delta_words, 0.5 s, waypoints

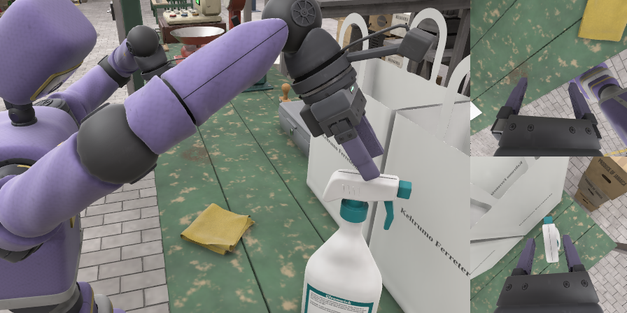R 152 216 379, 53 82 -22, -39 0 -92, 45. L -133 332 783, 33 94 -1, -46 15 -88, 68. Camera 509, -1 49 87, 100 2 0

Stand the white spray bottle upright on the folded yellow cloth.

R down 16 tipaway 0 open 3 L right 0
